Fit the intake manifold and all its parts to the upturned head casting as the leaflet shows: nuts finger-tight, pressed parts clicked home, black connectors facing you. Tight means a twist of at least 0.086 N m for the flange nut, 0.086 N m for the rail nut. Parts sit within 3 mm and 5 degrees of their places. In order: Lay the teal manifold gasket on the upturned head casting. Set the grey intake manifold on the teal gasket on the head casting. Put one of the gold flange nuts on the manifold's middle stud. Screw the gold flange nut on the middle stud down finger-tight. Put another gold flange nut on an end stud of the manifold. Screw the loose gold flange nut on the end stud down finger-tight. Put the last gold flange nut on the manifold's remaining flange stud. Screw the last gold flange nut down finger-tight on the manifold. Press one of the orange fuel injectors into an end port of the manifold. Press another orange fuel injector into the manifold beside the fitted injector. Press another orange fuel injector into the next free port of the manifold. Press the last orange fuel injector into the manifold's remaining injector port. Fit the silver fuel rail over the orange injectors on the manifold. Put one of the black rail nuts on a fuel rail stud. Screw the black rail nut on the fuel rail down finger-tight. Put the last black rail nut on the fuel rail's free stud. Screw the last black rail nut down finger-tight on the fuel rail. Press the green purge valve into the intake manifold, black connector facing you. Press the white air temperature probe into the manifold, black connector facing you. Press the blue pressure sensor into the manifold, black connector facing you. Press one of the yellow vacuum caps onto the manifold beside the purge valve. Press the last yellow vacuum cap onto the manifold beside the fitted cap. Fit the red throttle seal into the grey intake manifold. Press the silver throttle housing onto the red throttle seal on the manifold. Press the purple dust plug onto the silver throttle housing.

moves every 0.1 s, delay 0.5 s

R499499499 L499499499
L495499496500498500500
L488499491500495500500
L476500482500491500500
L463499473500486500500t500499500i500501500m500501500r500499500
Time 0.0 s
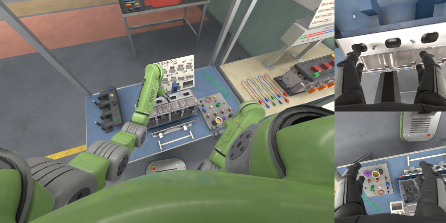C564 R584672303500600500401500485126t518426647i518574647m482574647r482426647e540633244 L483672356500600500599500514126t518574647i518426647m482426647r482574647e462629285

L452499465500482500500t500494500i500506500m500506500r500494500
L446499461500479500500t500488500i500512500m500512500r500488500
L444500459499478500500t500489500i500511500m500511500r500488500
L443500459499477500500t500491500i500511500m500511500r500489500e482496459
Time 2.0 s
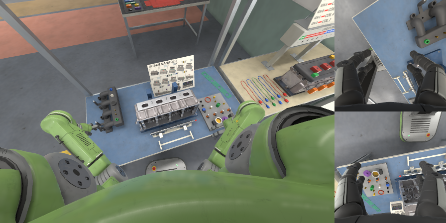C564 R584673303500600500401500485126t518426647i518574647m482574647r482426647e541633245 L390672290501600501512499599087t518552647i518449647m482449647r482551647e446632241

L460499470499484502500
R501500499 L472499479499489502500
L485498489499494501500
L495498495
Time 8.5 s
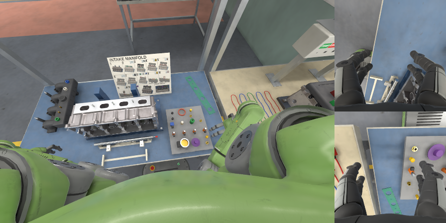C564 R584673303500600500401500485126t518426647i518574647m482574647r482426647e541633245 L351672262500600500460500592088t518552647i518448647m482448647r482552647e423628244

hold
R499498507500499500500
R496497518500498500500
R493497534500497500500
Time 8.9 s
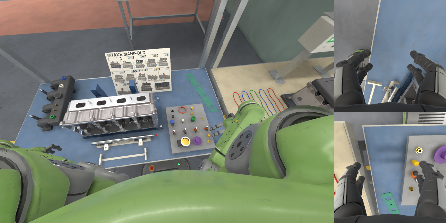C564 R584672303500600500401500485126t518426647i518574647m482574647r482426647e541634245 L351671262500600500460500592088t518552647i518448647m482448647r482552647e423629244

R490498548500496500500t500503500i500498500m500498500r500502500
R488501559500495501500t500508500i500492500m500492500r500508500
R486505565501495501500t500512500i500488500m500488500r500512500
R485509567501494500500t500510500i500489500m500489500r500511500
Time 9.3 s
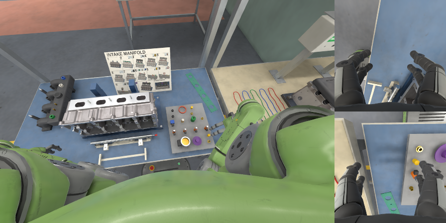C564 R584671306500600500401500485126t518426647i518574647m482574647r482426647e542635246 L351671262500600500460500592088t518552647i518448647m482448647r482552647e423629244

R485511567501494500500t500508500i500489500m500489500r500511500
R485512567502494500500t500505500i500489500m500489500r500511500
R486512566502494500500t500505500i500489500m500489500r500511500
R486512566502494501500t500506500i500489500m500489500r500511500
